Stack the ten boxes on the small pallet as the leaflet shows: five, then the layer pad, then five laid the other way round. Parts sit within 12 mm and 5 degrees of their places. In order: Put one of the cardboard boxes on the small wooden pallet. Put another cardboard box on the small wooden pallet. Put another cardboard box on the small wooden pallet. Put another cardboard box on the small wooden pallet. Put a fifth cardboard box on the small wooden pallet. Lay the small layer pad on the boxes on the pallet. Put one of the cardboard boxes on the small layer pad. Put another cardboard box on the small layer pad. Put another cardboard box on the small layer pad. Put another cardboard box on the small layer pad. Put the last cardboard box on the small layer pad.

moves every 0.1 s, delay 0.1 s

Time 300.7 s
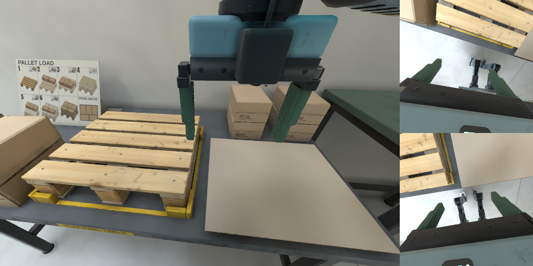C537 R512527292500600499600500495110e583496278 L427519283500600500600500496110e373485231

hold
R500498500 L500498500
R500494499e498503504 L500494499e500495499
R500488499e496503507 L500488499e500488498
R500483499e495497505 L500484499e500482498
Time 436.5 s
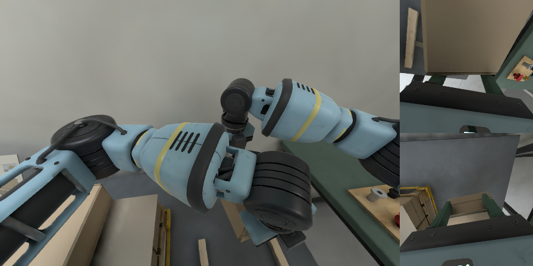C537 R522584333500600501595499530071e589539295 L541587283533594511589465531071e451541303

B490532492
B489534492
B489536492
B489537492
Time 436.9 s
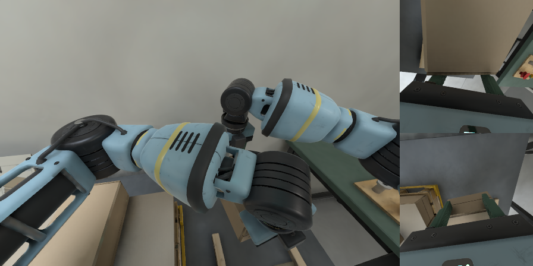C537 R522584333500600501595500530071e590539295 L540587283533594511589465531071e452541303

B489538492
B489538492
B489538491
B489538491
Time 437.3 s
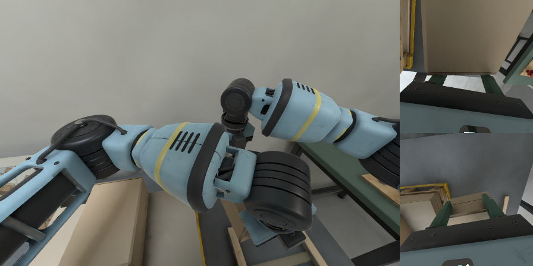C537 R523584333500600501595499530071e590539295 L541587283533594511589465531071e452541303

B489538492
B489538492
B489536492
B489535492
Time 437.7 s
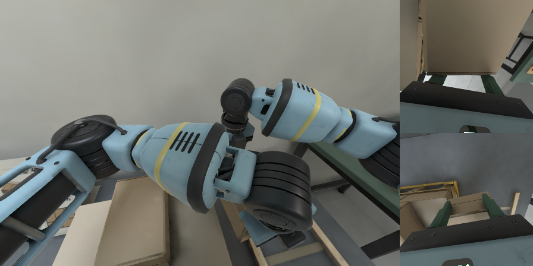C537 R523584333500600501595499530071e588539294 L541587283533594511589465531071e450541303

B490534492
B491532493
B491529494
B492527494
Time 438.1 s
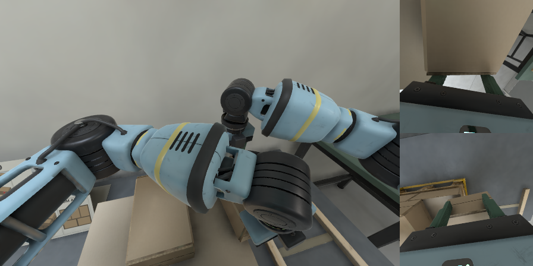C537 R523584333500600501595499530071e590539295 L541587283533594511589465531071e452541303

B493524494
B494522495
B494519496
B495516497
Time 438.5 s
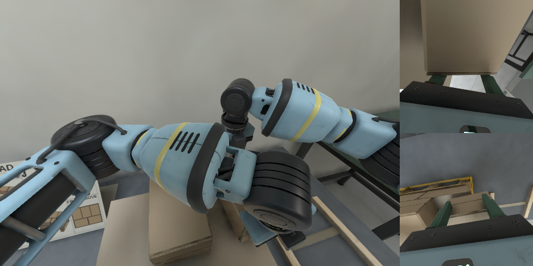C537 R523584333500600501595499530071e589539294 L541587283533594511589465531071e451541303

B496513497
B497509498
B498506498
hold
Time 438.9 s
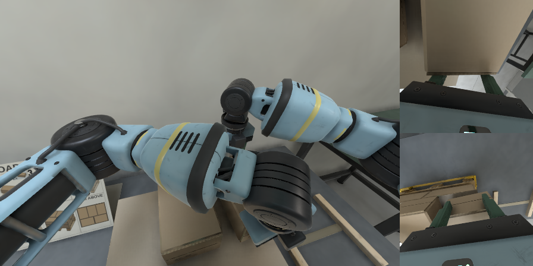C537 R523584333500600501595499530071e589539294 L541587283533594511589465531071e451541303

hold
hold
R495499493499501500500 L489497511501504501500
R488499493499504500500 L479498510501506501500
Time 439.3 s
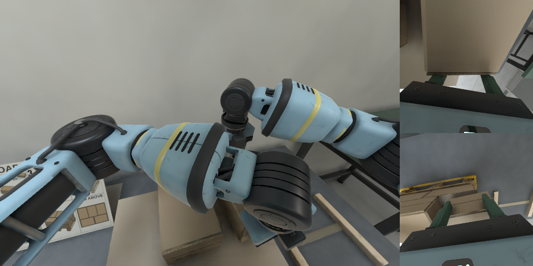C537 R522584333500600501595500530071e588539294 L540587283533594511589466530071e450541303

R485502492498504499500 L476501509501506500500
R486505491498503499500 L478504509501505500500
R489508491 L485506509
R493509491 L491507509
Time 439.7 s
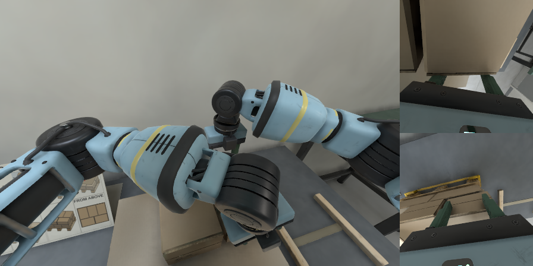C537 R517586333500600501597500524071e583540296 L531589283533594508591466524071e441544304

R496507491 L495505510
R498504491 L496503510
L497501510
R498501491
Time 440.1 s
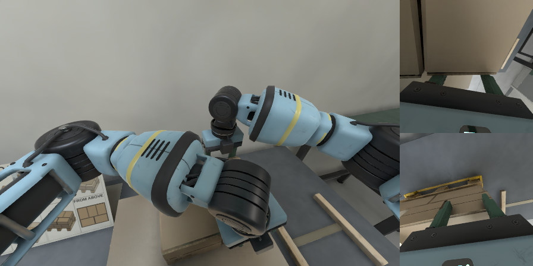C537 R516588333500600501597500524071e582541296 L530591282533594508591466525070e440545304

hold
hold
R497503494 L498500507
R497504498 L499499503
R496502502 L500494498501502500500e501493500
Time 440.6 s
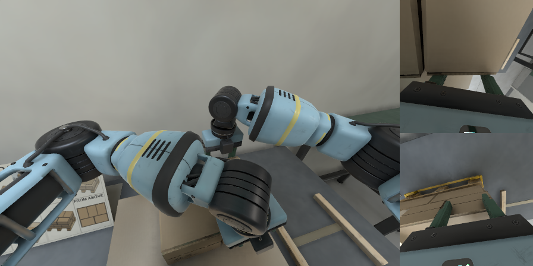C537 R515589334500600500597500524071e582542296 L530591283533594509591466525070e440545304

R496495505 L501485494
R497478506 L501470494
R500461504 L499459496
R505461504501501500500 L488462498500502501500
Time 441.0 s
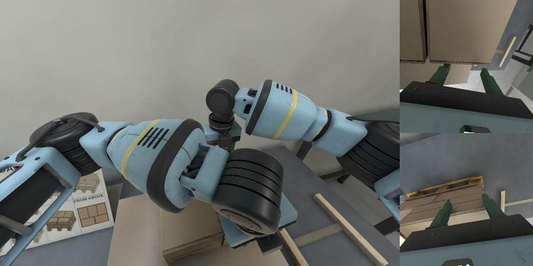C537 R515580336500600500597500525071e579537296 L531579281533594509591466523070e442538304

R509472506500503500500 L475473501499503502500
R515486507500504500500e507489498 L461486506499504502500
R519496506500505500500 L451497509499505503500
R520501502500506500500 L448502513499505504500e448503494
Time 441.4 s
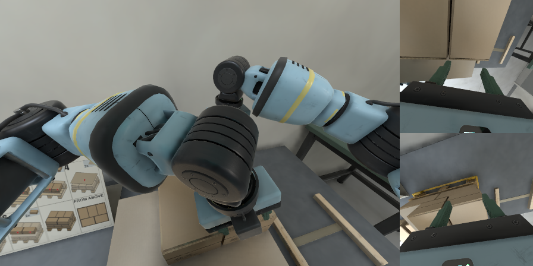C537 R520572338500600500598500520071e581533296 L518572282531595507593468519070e432534304

R519501497500506500500 L449502518499506504500
R517501492500505500500 L451502523499506504500
R515502488500505499500 L453503527500505504500
R511502483500506499500 L457502532500505504500
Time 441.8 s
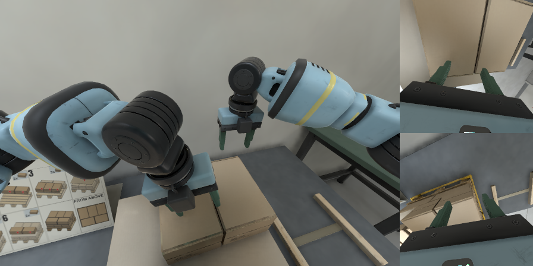C537 R528573336500600500599500512071e589534294 L496573291527596503596473511070e409537300

R507501479500506500500 L459502536500506505500
R503501476500506500500 L464502540500506505500
R499501474500506500500 L468502543500505504500
R492502471499506500500 L473502546500506504500
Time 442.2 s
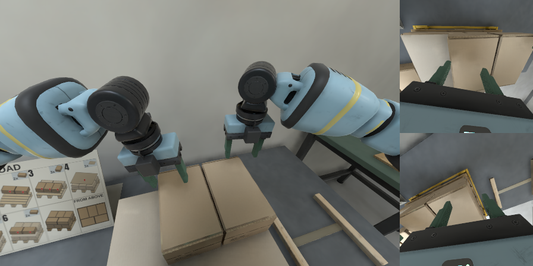C537 R530574326501600501600499502071e595535291 L479573307521598500598479502070e395540294

R486502469499506500500e499496500 L477502549501506505500
R478502467500506500500 L484502551501506505500
R470501467500507501500 L491502552501507505500e519494510
R462502470500507501500 L498503550501507505500e526492513
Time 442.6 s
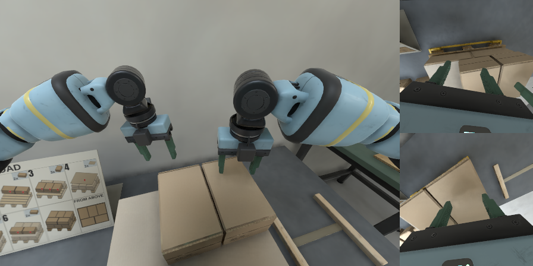C537 R520575310501600500600499491071e593534292 L469574331514599498599486491070e397540295

R457502473500507500500 L504502547501506505500
R453502478499506500500 L510502540502506505500
R449501484500506501500 L515501534502507505500
R447502490500506501500 L519501527502506504500
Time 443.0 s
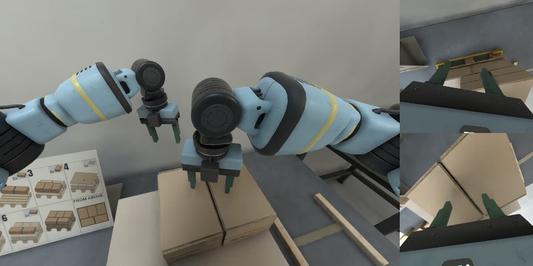C537 R500575300501600500598499481071e575532297 L473575349507600497598492481070e413537301

R447502495500506500500e450493503 L521501522502506504500
R447502501500506500500 L521501515502506504500
R449501506500505501500 L521501510502505504500
R457502507500504501500 L518503505502504503500
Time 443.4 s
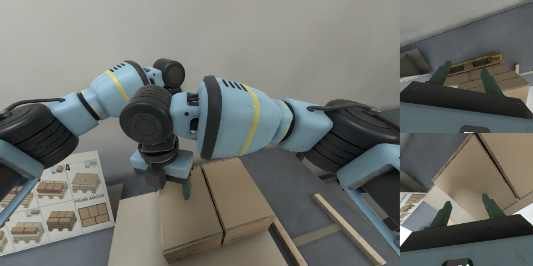C537 R479577300501600500596499473071e557532298 L480577356503600498596497474070e424536303

R468501508501503500500 L514500502502504502500
R483501506501502500500 L508500500
L503500500
hold
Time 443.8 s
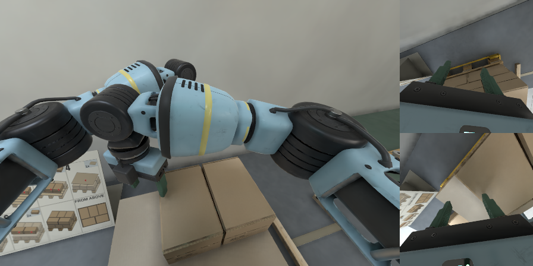C537 R468577303501600500595499469071e543532296 L485577357500600500595500470070e431535304

hold
R500500500
B499502502
B496506506
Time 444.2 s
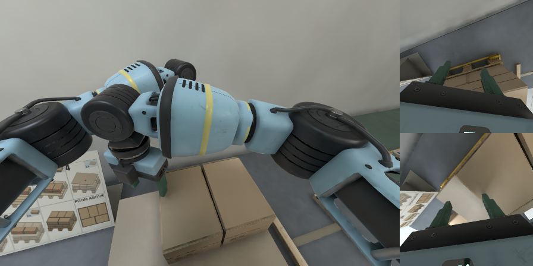C537 R468577303501600500595499469071e543532296 L485577357500600500595500470070e431535304

B493510510
B490514514
B488517518
B485520522
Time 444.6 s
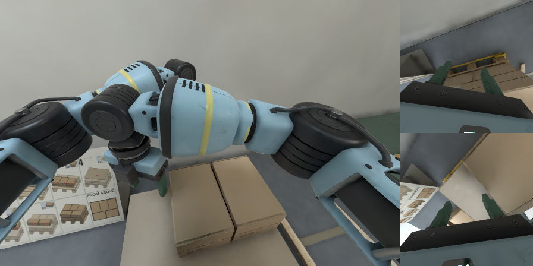C537 R468577303501600500595499469071e545532296 L485577357500600500595500470070e433535305

B483523526
B480527529
B478529531
B477531534
